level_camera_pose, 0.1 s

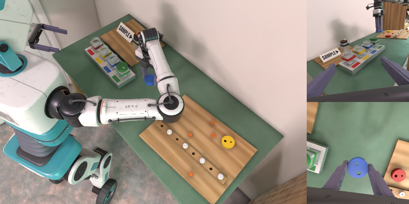R -14 883 690, 0 100 0, 79 0 -62, 56. L -489 877 940, 97 21 -10, -10 0 -100, 128. Base. Camera 996, 0 84 54, 100 0 0
R496721422500600500579500438056 L378719485597521490490500400128 B500500500

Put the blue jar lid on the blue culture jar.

R492720425500600500587500451054
